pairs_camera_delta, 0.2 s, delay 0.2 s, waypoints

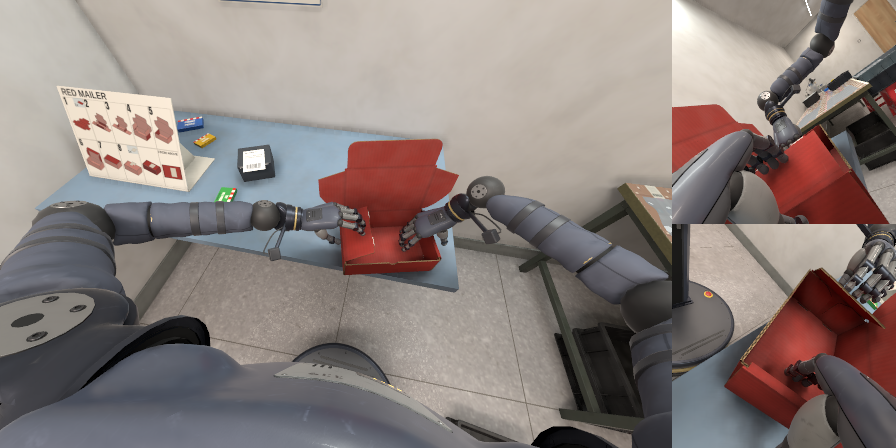R 262 62 668, 13 56 82, -99 12 8, 96, tips 15 -12 123, 21 106 124, 4 107 125, -12 107 121, -28 104 102. L 34 32 601, 63 42 66, -78 40 49, 64, tips 15 -7 124, 21 -86 126, 4 -87 125, -13 -87 122, -28 -88 109. Base. Camera 1407, 0 -58 -82

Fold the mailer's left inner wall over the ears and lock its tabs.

R: position x=+1 y=+4 z=+5 rotation rx=-0.4 ry=+0.5 rz=-0.8 thumb thumb_x=+0 thumb_y=+0 thumb_z=+0 index index_x=+0 index_y=+0 index_z=+0 middle middle_x=-1 middle_y=+5 middle_z=+0 ring ring_x=+0 ring_y=+0 ring_z=+0 little little_x=+1 little_y=-1 little_z=+1 | L: position x=+4 y=+5 z=+8 rotation rx=-0.5 ry=-6.6 rz=+4.6 thumb thumb_x=+0 thumb_y=+0 thumb_z=+0 index index_x=+0 index_y=+0 index_z=+0 middle middle_x=+0 middle_y=+0 middle_z=+0 ring ring_x=+0 ring_y=+0 ring_z=+0 little little_x=+0 little_y=+0 little_z=+0 | base forward=+0 left=+0 turn_left=+0.0
